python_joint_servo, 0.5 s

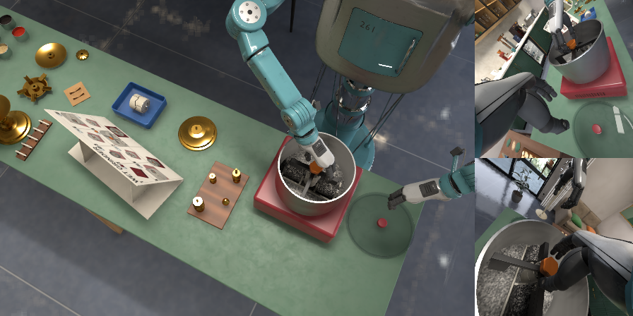R joints 89 21 -113 87 90 -28 -4, 477 -3 253, 1 -1 -100, 36 93 0, 56, tips 15 12 124, 22 83 126, 4 82 125. L joints 42 55 -43 100 78 -61 -24, 474 258 284, 0 0 -100, -60 80 0, 56, tips 15 -11 124, 21 -82 125, 4 -82 125. Torso joints 436. Base. Camera 987 14 1360, -35 -20 -92, -47 88 -2
right.servo_j([1.552, 0.371, -1.977, 1.513, 1.566, -0.494, -0.071])
right.gripper.move(0.056)
right.move_thumb(0.015, 0.012, 0.124)
right.move_index(0.022, 0.083, 0.126)
right.move_middle(0.004, 0.082, 0.125)
left.servo_j([0.733, 0.957, -0.758, 1.742, 1.361, -1.068, -0.414])
left.gripper.move(0.056)
left.move_thumb(0.015, -0.011, 0.124)
left.move_index(0.021, -0.082, 0.125)
left.move_middle(0.004, -0.082, 0.125)
torso.move(0.436)
base.move(0.000, 0.000, 0.000)

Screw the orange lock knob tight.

right.servo_j([1.351, 0.255, -1.638, 1.099, 2.019, -1.033, -1.231])
right.move_thumb(0.015, 0.012, 0.125)
left.servo_j([0.731, 0.957, -0.759, 1.741, 1.360, -1.066, -0.416])
left.gripper.move(0.055)
left.move_thumb(0.015, -0.012, 0.124)
torso.move(0.437)
